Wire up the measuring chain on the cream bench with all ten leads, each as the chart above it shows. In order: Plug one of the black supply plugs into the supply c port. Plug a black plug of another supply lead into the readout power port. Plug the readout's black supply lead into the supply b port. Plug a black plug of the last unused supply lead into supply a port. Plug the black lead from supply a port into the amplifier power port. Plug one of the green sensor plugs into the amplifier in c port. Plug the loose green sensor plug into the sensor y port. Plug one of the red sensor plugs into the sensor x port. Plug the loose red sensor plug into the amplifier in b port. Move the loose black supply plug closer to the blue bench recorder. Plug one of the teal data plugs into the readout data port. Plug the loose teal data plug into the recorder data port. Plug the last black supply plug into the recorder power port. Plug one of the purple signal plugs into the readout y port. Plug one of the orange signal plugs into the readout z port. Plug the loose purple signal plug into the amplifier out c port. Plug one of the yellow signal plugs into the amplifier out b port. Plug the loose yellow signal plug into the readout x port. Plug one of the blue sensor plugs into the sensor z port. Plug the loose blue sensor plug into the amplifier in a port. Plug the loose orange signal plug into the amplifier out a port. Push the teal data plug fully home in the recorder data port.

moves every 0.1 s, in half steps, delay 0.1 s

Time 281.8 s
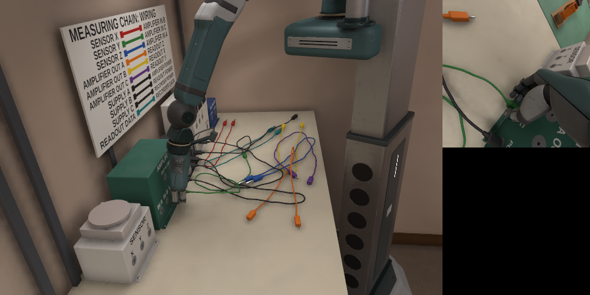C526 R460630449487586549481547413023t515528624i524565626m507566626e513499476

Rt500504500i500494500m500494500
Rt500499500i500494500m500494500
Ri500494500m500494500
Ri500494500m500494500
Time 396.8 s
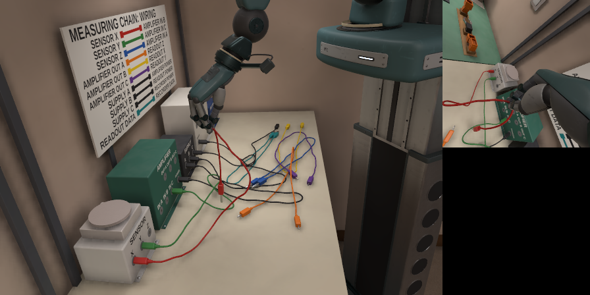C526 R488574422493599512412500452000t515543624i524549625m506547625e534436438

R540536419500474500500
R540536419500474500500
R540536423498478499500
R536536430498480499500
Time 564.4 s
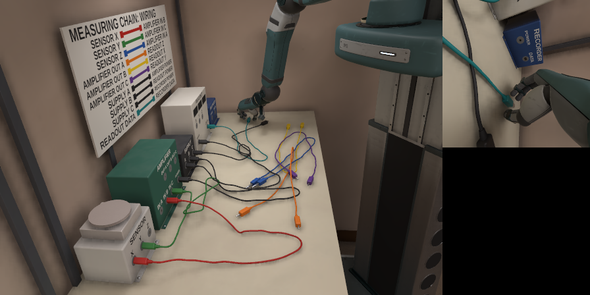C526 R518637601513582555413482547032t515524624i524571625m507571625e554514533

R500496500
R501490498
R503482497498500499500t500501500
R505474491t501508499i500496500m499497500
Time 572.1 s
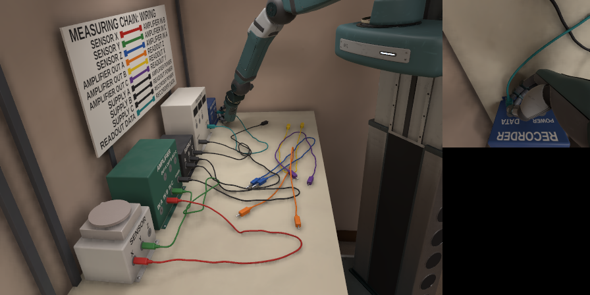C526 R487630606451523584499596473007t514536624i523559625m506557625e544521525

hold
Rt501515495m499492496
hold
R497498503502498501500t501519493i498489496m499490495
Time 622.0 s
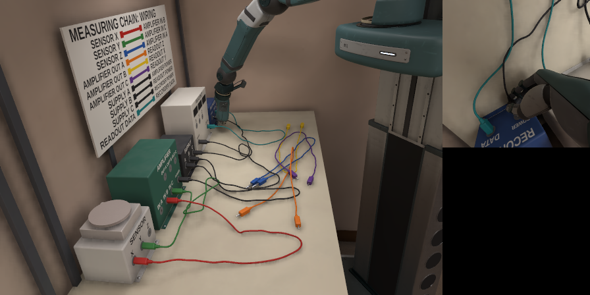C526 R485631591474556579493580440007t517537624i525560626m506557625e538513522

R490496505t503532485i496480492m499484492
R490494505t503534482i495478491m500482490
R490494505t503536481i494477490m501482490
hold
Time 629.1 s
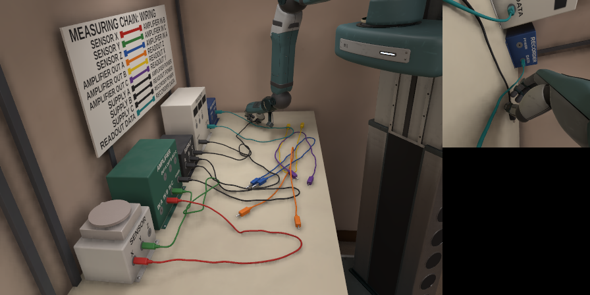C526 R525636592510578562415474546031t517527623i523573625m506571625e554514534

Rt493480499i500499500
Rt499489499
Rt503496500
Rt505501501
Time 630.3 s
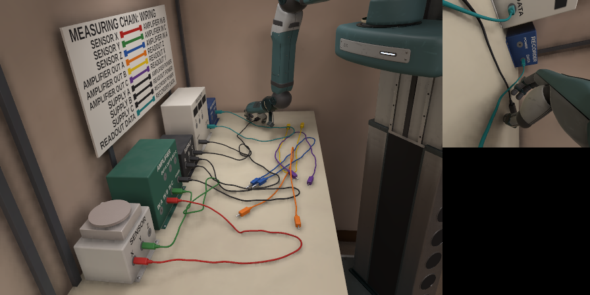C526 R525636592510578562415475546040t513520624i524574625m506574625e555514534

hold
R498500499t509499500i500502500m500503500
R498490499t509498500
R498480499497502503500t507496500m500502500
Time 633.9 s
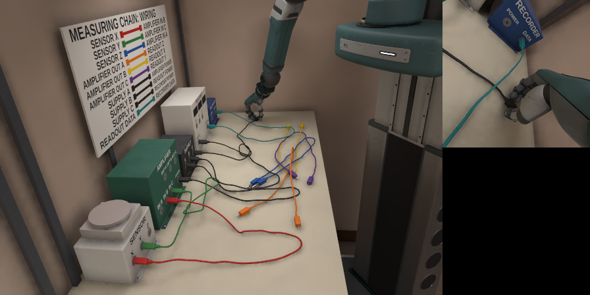C526 R526637601519596521427500568023t515527624i523565625m507566625e558508536

R503504499500500500500t500505500i501496500m500496500
hold
Rt500505500i500496500m500495500
Rt500505500i500496500m500495500
Rt500505500i500496500m500495500
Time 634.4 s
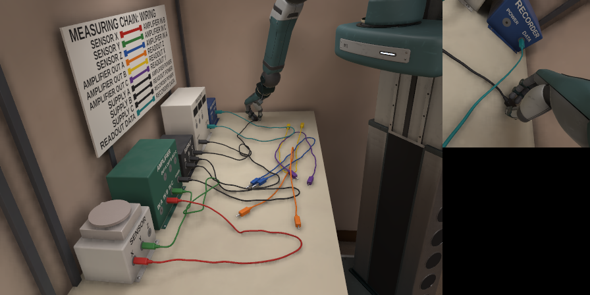C526 R526637601519596521427499568014t515532624i524562625m507561625e558508536

Rt500501500i500499500m500500499
Rt501514495i499494498m499494497
Rt503526488i498488495m499488494
Rt503530486i497485494m499485493
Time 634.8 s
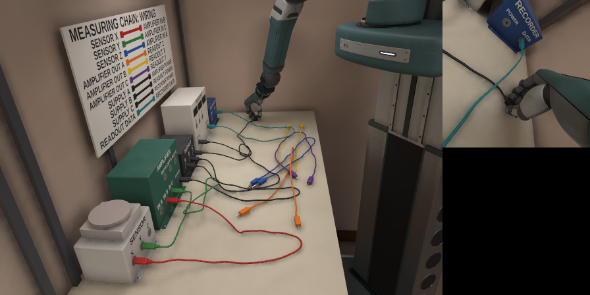C526 R526637601519596521427499568009t516535624i524560625m506559625e558508536

Rt503530485i497484493m499485492
Rt503532484i497483493m499484492
hold
Rt503531484
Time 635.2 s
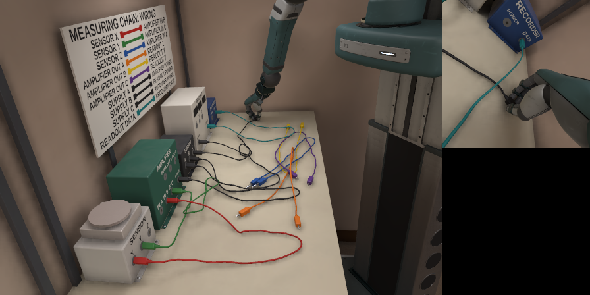C526 R526637600519596521427499568008t516537624i523560625m507559625e558508536

R503500499t503529485i498484493m498485492
R503484499t503528487i498485494m498485493
R500464500501496498500t502525489i498486495m498487494
R494452498501488492500t501518493i499490497m499490496
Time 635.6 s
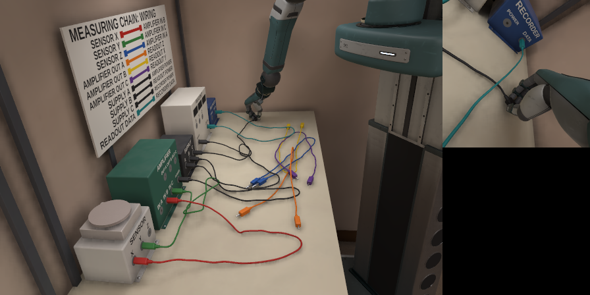C526 R526635600519596521427500568008t516537623i523560625m506559625e558504536

R487450495502478484500
R481458493502468477500i499490496
R476468491502458471500t501518493m500491495
R471474487501452468500
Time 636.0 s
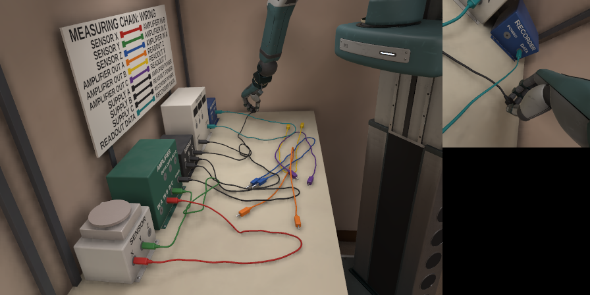C526 R523625599527592528416509553008t516536624i524560625m506559625e555495534

R471478487504450467500
R471478487503450469500t501522491i498489496m499489495
R472478485503448469500i498488496
R472478485502448471500
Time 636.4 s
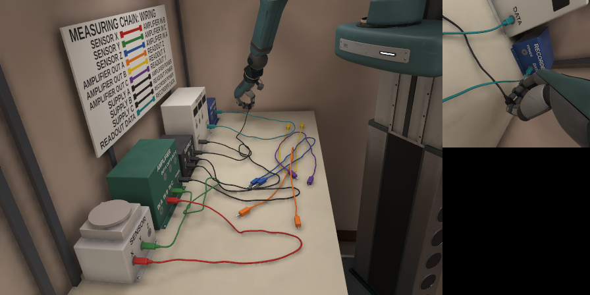C526 R518620597535584540407528523008t516536624i523560625m506559624e552492532

R473480487502448471500
R473484487502446473500
R475490486504446474500t502524490i498487495m500488494
R475496486503446475500t502527487i498485494m500486493
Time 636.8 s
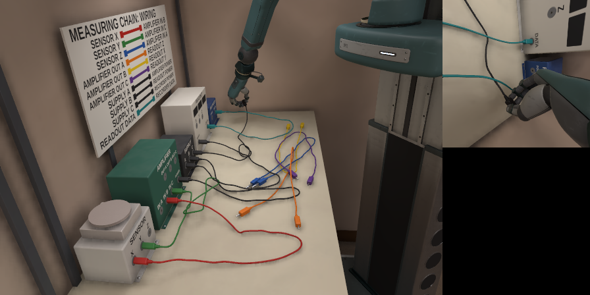C526 R511615595532574559416550482008t515536624i523560625m506559624e547490528

R475500486501446475500t503530485i498484493m499484492
R477502487501446475500t502527487i498486494m498486493
R475504488500446477500t503529486i497485494m498485493
R475504488500444478500t503531485i496484493m499484492
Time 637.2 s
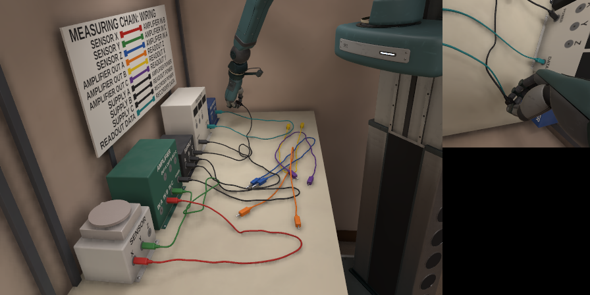C526 R505615592518568571440565452008t515536623i524559625m506559624e544492526

R476502489501444479500
R476504491501446481500t504530485
R475510493498450482500t504530486
R474520496499462487500
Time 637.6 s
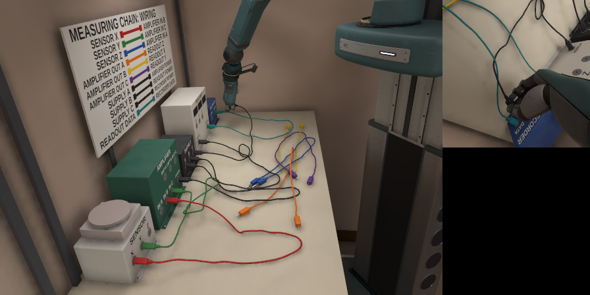C526 R499616590498567574475572435008t515536623i522560625m505558624e541495525

R470528499499472491500
R467538502500482496500t502524490i499487495m501489495
R468542505500492500500t501521491i499489495m501490495
R473538505502496501500i499489496
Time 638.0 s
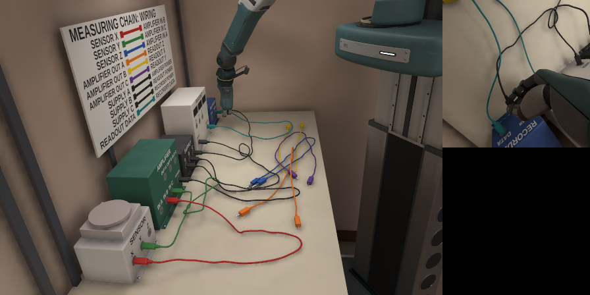C526 R492623590488568572492572431008t515536623i523559625m506559625e539508523

R480530503t502524490i499488495m499488494
R489516500t501521492i499489496m499489495
Rt501522491
hold
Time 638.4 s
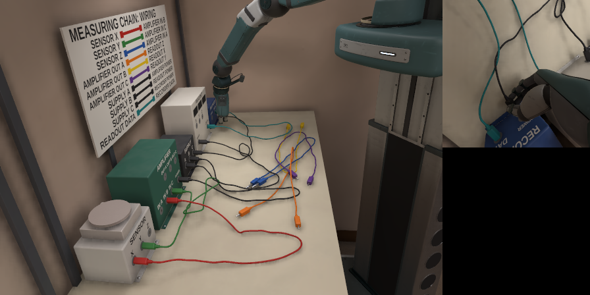C526 R488628591487568572493572431008t515536624i524559625m505559625e539515522

Rt502522491
R498500499i498488496
R494502500502500501500
R489502500503500503500
R487502501505500504500
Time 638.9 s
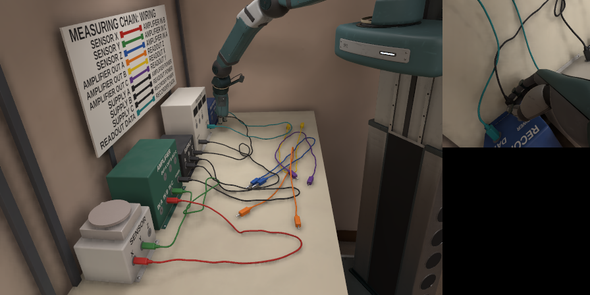C526 R487629591486567573492573432008t515536623i524559625m506559625e539515522

R487502501503500503500
R487502501501500503500
R487500501
R491500501
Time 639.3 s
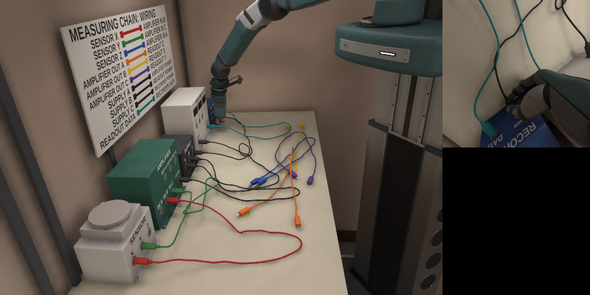C526 R484629591485566574491574433008t515536623i524559625m506559625e538518521

R494500500t502521492i498489496
R493498502
R493498502t501522491i498488495
Rt502525489i498487495m500487494
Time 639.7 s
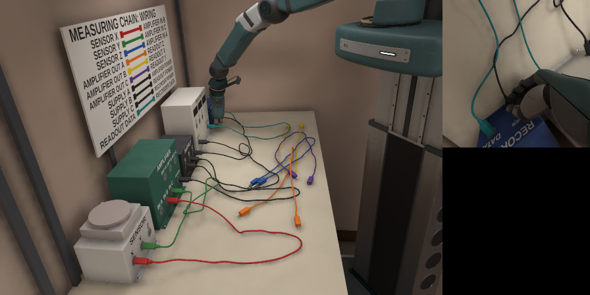C526 R483629591485566574491573433008t515536624i524559625m506559625e538519521

Rt502528487i497485494m500485493
Rt503530485i497484493m499485492
Rt503530486
Rt502529486
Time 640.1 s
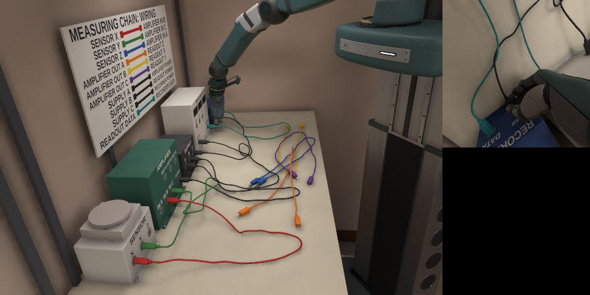C526 R483629591485566574491573433008t515536623i524559625m506559625e538519521

hold
R496500500t502528487i497485494
R493500502
R490498503
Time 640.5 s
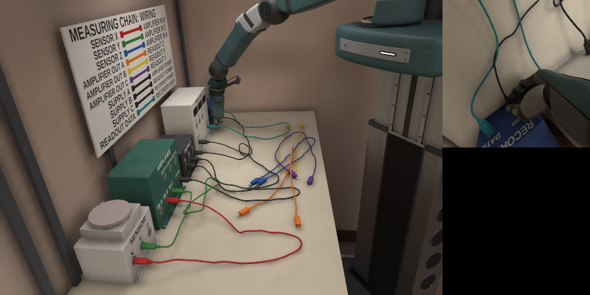C526 R483629591485566574491573433008t516536623i524559625m505559624e538520520

R490498505
R488498504
R488496504t501527488i497485494m500486493
hold
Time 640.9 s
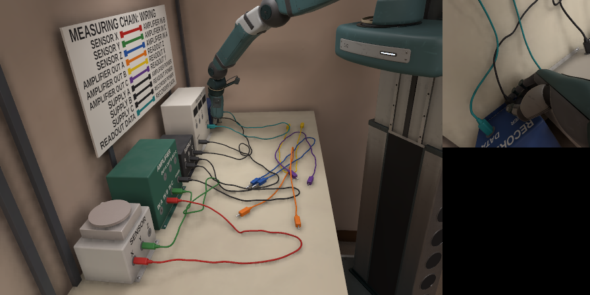C526 R482629591485566574491573433008t516536623i524559625m505559624e538522520

hold
Rt501529486i496484493m500485492
Rt501531485i496483493m499484492
R490498505t501532484i496483492
R487498506
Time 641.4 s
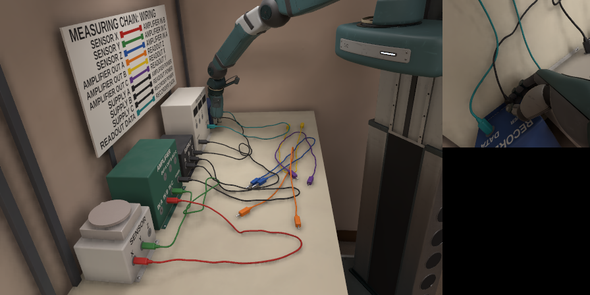C526 R482629591485566574491573432008t517536623i523559625m506559624e538522520

R485496507
R482494508
R479494509t499530485i499480492m501483491
Rt502532484i499482493m501484492
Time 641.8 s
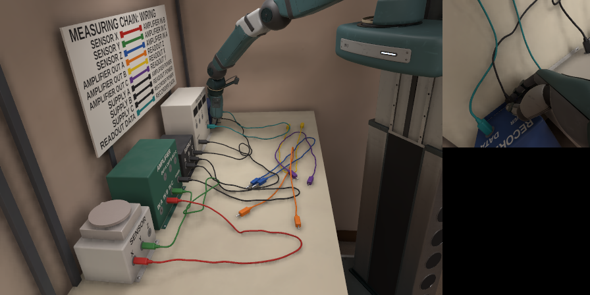C526 R481629592486566573491573432007t519538623i522561625m504559624e539525519

R482494508
hold
hold
R492496503
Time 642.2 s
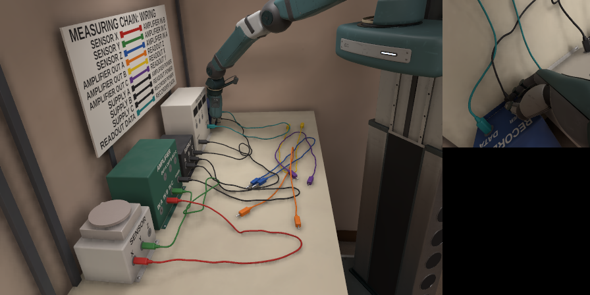C526 R481629592486567573491573432007t521538623i523561625m504559624e539526519

R497498501t499524489i498486495m501488494
R497498501t500508497i500495499m501495498
Rt500499500i500501500m500501500
Rt500497500i500503500m499503500
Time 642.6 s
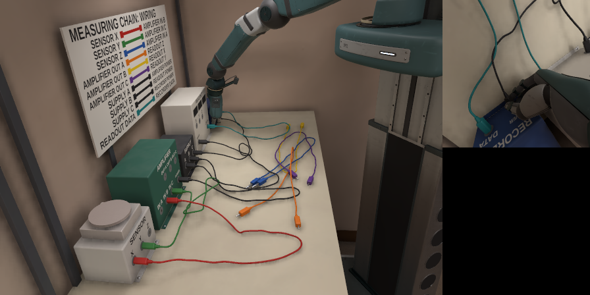C526 R481629592485566574491573433009t521537623i524562626m505560625e538522520

Rt500496500i499505500m499504500
R498500499t497492501i500505500m500506500
Rt496493501i500502500m501507501
Rt495495501i501499500m501507501
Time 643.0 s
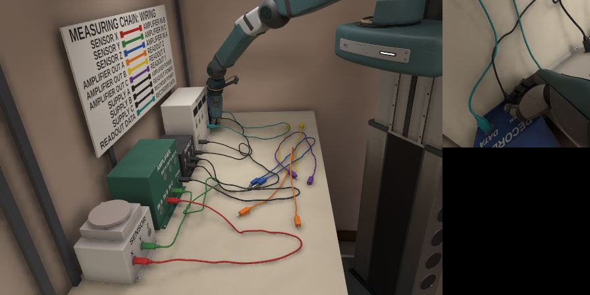C526 R481629592485566574491574433020t520531624i523568626m504564625e538522520

Rm502505501
Rm502503500
Rm502501500
Rm500497500
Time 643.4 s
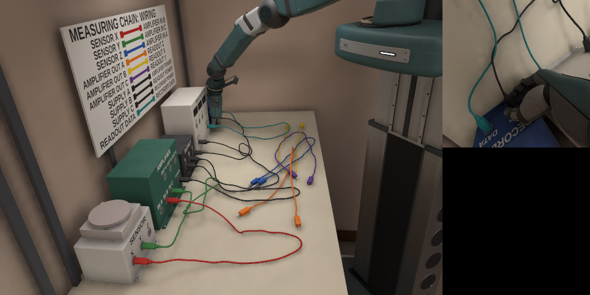C526 R481629592485566574491574433026t516528624i524566626m507570625e538522520

hold
hold
hold
R507500498500502500500m500499500
R516500497499506502500
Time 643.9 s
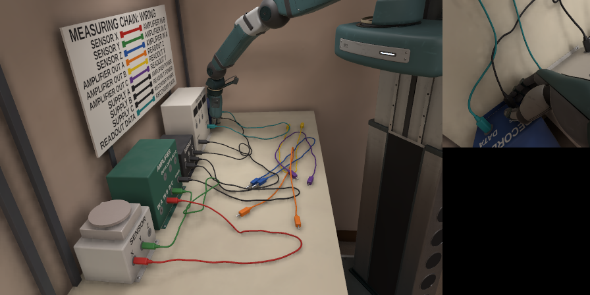C526 R481629592485566574490573433024t516528624i524566626m506567625e538521520

R519500496499506502500
R519500496499506502500
hold
hold
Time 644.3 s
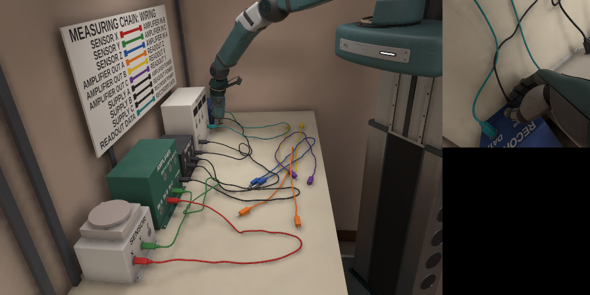C526 R485629591487565575487573433024t516528624i524566626m506566625e538517521

hold
Rt499505500i500494500m500495500
R502500501
Rt500505500i500494500m500495500
Rt500505500i500494500m500494500
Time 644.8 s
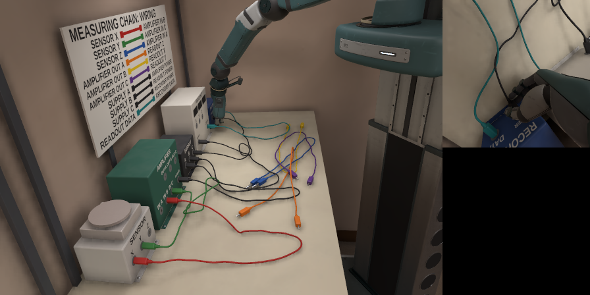C526 R485629591488566574487573433015t515532625i524561626m506562626e538517521

Rt500505500i500494500m500499500
Rt500503500i500493500
Rt501508497i499496498m500495497
Rt502522491i497490495m499487494
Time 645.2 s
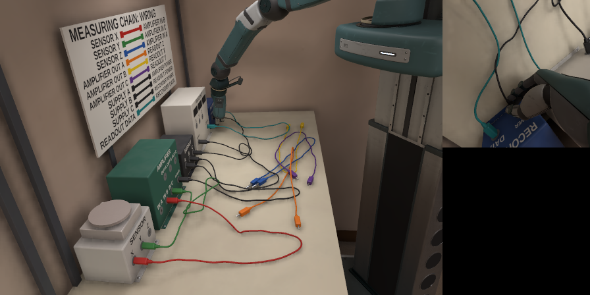C526 R485629591488566574487573433010t515534625i525556627m506561626e538517521

Rt504534483i496484492m499482492
Rt505536481i496481491m499482491
Rm498481490
Rt504533484i493485493m496482491
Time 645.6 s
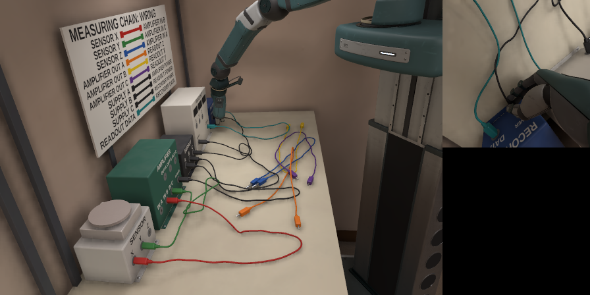C526 R485629591487565575487573433005t516537624i528554625m509560626e538517521

Rt504537481i491485493m494480490
Ri491484493
Ri492483492m496479489
Ri493482492
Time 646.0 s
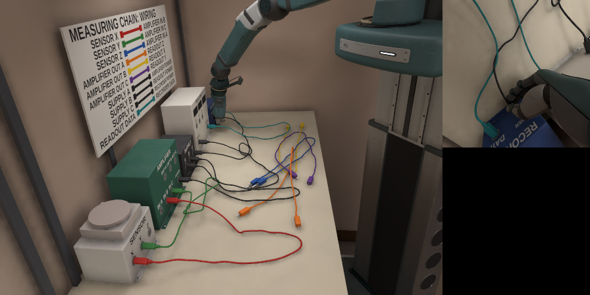C526 R485629591488566575486573433005t516536624i526554625m509559626e538517521

Rt504535483i495483492m496480490
R493498502t506537481i497480491m496479489
R485496505502498501500t507537481
R483496506
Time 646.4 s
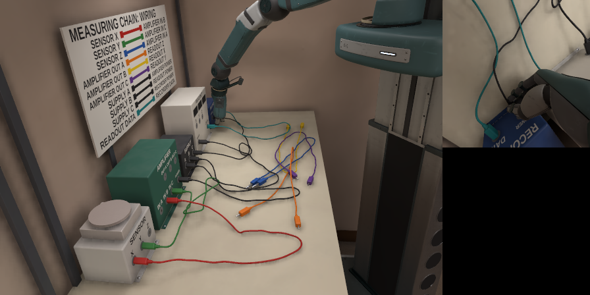C526 R485630591488566574487573433005t515536624i525554625m503559626e538518521

R480494507i494481491
R475494510
R472492511
R472490511503498503500
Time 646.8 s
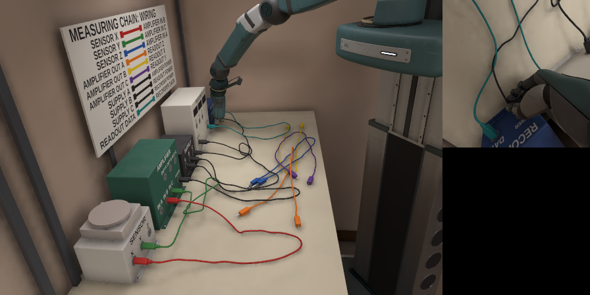C526 R484630591488567574488573432005t518538624i525556626m504559626e539521521

R472490511
hold
hold
R474486512
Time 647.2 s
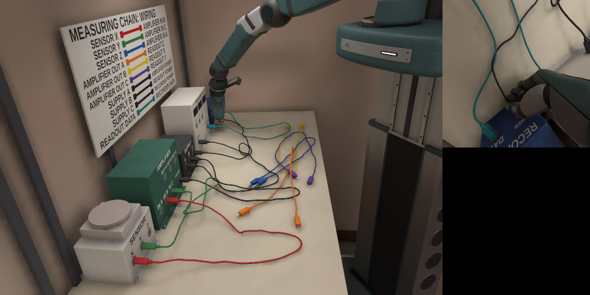C526 R484630591488567573488572432005t520538624i526557626m504559626e539522520

R474484512
R474482512
R475482514
hold
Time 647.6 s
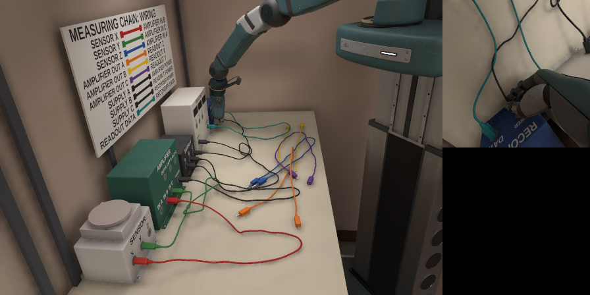C526 R484630591488567573489572432005t520540624i526558627m504560627e539522521

hold
hold
R479488509
R487490506
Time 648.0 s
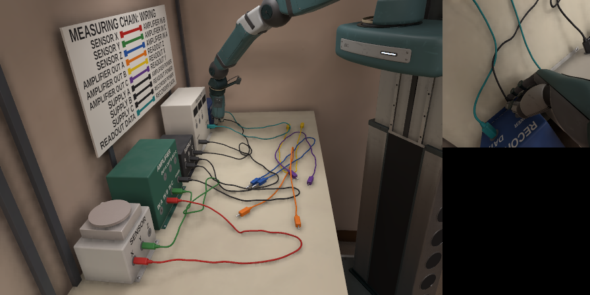C526 R484630591488567573489572432005t520540624i526558627m504560627e539521521

R492494503
R496496500503502503500t501533482i494478490
R496496499t500524489i495484493m502483491
Rt499503497i501499498m503496496
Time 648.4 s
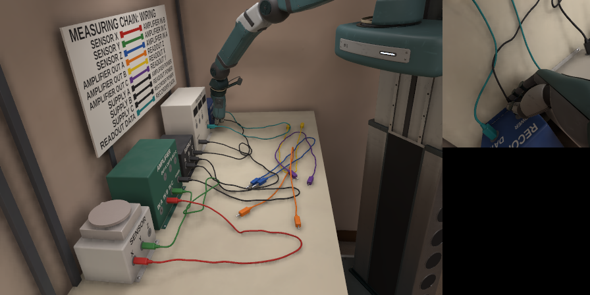C526 R485630591488566574488573433005t515539624i520559626m504560627e538518521

Rt500489500i503508499m502505498
Rt499488501i501509500m500506499
Rt498487501i500508499m500506499
Rt499494501i500503500m500503500
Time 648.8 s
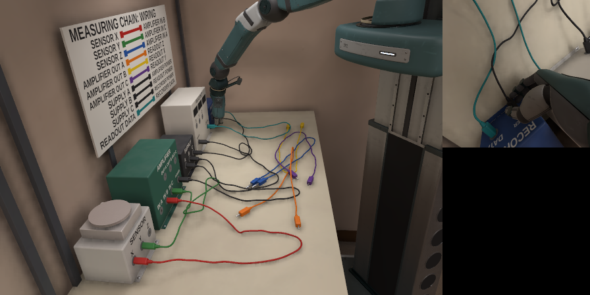C526 R484629591487566574487573433024t515527624i524567625m506566625e538518521

Rt500499500
Ri500499500
Ri500499500
Rt500501500
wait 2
R501494492
R504486484500498500500
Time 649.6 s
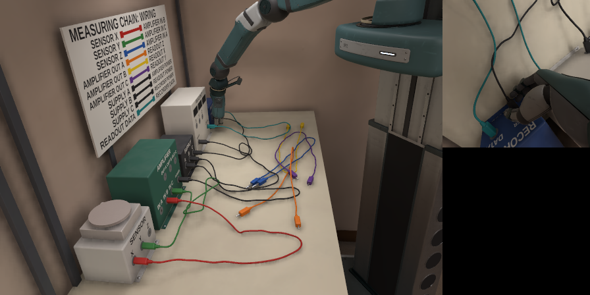C526 R484629591487566574487573433025t515527624i524567625m506567625e538516521

R509476478504494501500
R513468473507488503500
R522458470513482505500
R528450470519476505500
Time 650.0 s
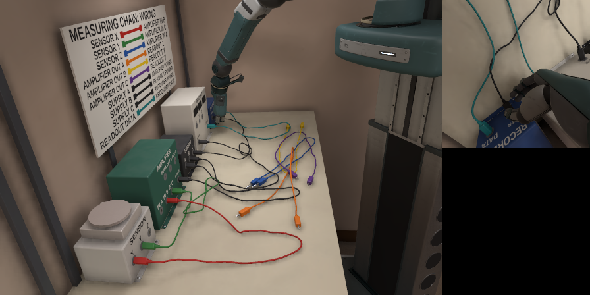C526 R486623586481562576490576436025t515527624i524567625m506567625e537500521

R534446472524470505500
R536448473526468504500
R532456478523474502500
R523466483518482503500
